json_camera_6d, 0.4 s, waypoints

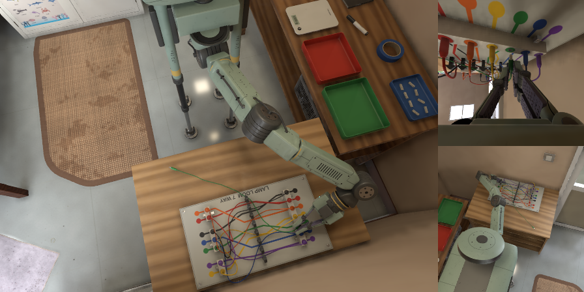R 274 275 919, -66 63 41, 58 77 -27, 7. Base. Camera 1038, 0 -32 -95
{"arm": {"position": [0.274, 0.275, 0.919], "rotation": [0.485, -0.061, 0.872, 0.576, 0.773, -0.265], "gripper": 0.007}, "base": [0.000, 0.000, 0.000]}

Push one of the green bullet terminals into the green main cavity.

{"arm": {"position": [0.273, 0.278, 0.929], "rotation": [0.484, -0.062, 0.873, 0.576, 0.774, -0.265], "gripper": 0.000}, "base": [0.000, 0.000, 0.000]}
